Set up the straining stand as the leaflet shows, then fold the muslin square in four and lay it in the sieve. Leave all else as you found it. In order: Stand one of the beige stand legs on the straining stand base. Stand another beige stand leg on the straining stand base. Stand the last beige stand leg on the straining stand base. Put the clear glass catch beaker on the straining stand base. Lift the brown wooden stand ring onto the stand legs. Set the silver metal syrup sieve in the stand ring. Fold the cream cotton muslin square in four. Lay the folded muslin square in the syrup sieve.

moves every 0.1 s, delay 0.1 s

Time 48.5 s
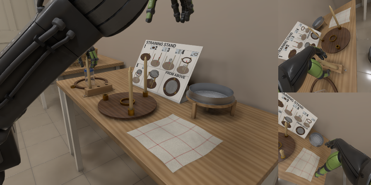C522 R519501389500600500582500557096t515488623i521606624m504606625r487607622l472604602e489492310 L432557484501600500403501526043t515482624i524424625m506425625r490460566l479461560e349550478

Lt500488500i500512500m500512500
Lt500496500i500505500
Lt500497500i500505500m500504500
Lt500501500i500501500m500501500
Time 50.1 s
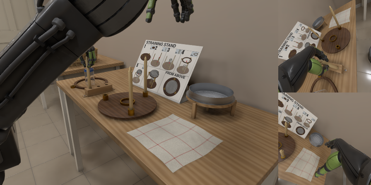C522 R519501389500600500582500557096t515488623i521606624m504606625r487607622l472604602e489492310 L432557484500600500403501526009t515466624i524442625m506442625r490459559l479460553e349549478

L499476498t500495499i500502500m500503499l500500501
L500471498500500501500t500496499i500501500m500502499
L501468497t500497499
L506472493t500498499m500501499r500500501l500500501
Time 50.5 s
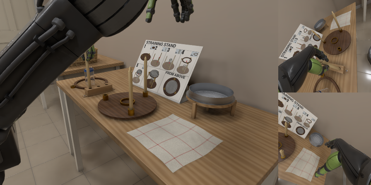C522 R519501389500600500582500557096t515488623i521606624m504606625r487607622l472604602e489492310 L432546484500600500403500526009t515466625i524442625m506442626r490459560l479460554e354547479

L514479486t500499499r500500502l500501502
L520487479i499500500
L521494476r500500502l501500502
L521499476500500499500t500495499i500501499m500502499r500500501l501500501
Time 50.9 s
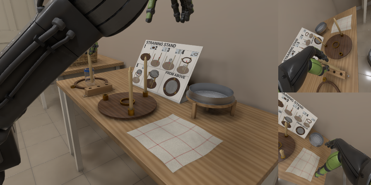C522 R519501389500600500582500557096t515488623i521606624m504606625r487607622l472604602e489492310 L437539479500600500403500526010t515467624i524442625m506442625r490459562l478460556e363543480

L522500476t500492498i500503499m500504499r500500498l500499499
L522500475t500491498i500504499l500500498
L521499475500500499500m500505498r500500497l500500498
L522500476t500494498i499503499m500504498r500500497l500499498e516498498
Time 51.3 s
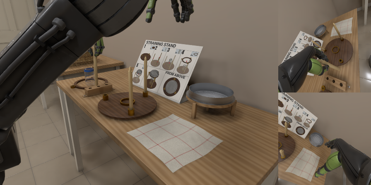C522 R519501389500600500582500557096t515488623i521606624m504606625r487607622l472604602e489492310 L448539468500600500403500526008t515465624i524442625m506442626r490459561l479460555e371543480

L522502477499500499500t500496498i499502499m500503498l500499498
L518507481t500497499i500501500m500502499r499499498
L511514488t500497500r499499500
L504513495t500493498i499502499m500504498l500500501
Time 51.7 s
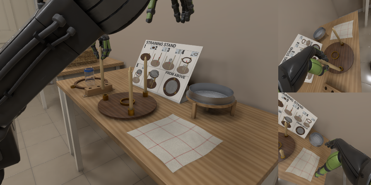C522 R519501389500600500582500557096t515488623i521606624m504606625r487607622l472604602e490491310 L456542459501600499403501526009t515466624i524442625m506442625r490458558l478459553e378543479

L500511498l501500500
L498506499t500496499m500503499
L499502499
Lt501494499m499504499
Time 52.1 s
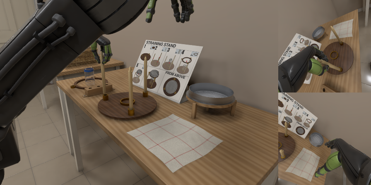C522 R519501389500600500582500557096t515488623i521606624m504606625r487607622l472604602e490491310 L457546459501600499403502525009t515466624i523442625m507442625r490458559l479459553e377546479

Lt501493498r500500499l500500499
Li500502500
Lt500496499m500502499
Lt499497499i500502500r500500501l500500501
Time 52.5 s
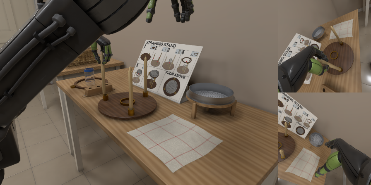C522 R519501389500600500582500557096t515488623i521606624m504606625r487607622l472604602e490491310 L457546459501600499403502525009t516465624i524442625m506442625r490458558l478459552e377546479

Lt499498499i500501499r500500502
Lt499499499m500501499r500500502l501501502
Lt500499500r500501503l501501502
Lt500496499i500501500m500502499l501501502
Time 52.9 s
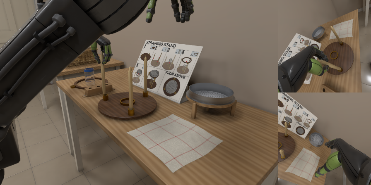C522 R519501389500600500582500557096t515488623i521606624m504606625r487607622l472604602e490491310 L457546459501600499403502525010t515467624i524442625m506442625r490458560l479460554e377546479

Lt500491498i499503500m500504499r500500501l500500501
Lt501490497m500505498r500499497l500499498
Li499504499
Li499505498m500506497l500499498
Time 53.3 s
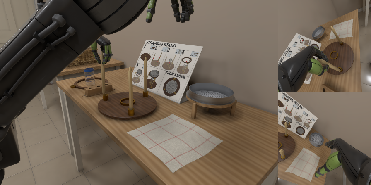C522 R519501389500600500582500557096t515488623i521606624m504606625r487607622l472604602e490491310 L457546459501600499403502525008t515465624i524442626m506442625r490458560l478459554e377546479

Lt500492498r500499497l500499498
Lm500506498
hold
hold
